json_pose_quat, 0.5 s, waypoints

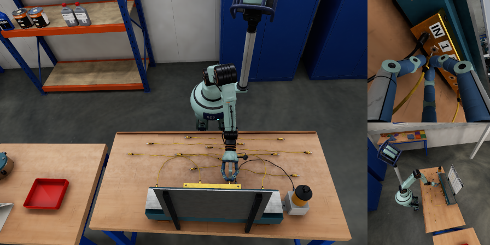R 604 78 63, 91 -6 -42, 15 -88 46, 9, tips 0 -14 147, 9 5 145, -12 8 147. Base. Camera 1204 -18 1310, -62 -11 -78, -6 99 -10
{"arm": {"position": [0.604, 0.078, 0.063], "rotation": [0.158, 0.819, 0.193, 0.516], "gripper": 0.009, "thumb": [0.000, -0.014, 0.147], "index": [0.009, 0.005, 0.145], "middle": [-0.012, 0.008, 0.147]}, "base": [0.000, 0.000, 0.000]}

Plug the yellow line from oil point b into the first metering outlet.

{"arm": {"position": [0.612, 0.078, 0.065], "rotation": [0.154, 0.790, 0.205, 0.557], "gripper": 0.007, "thumb": [0.000, -0.012, 0.147], "index": [0.009, 0.005, 0.146], "middle": [-0.011, 0.006, 0.146]}}
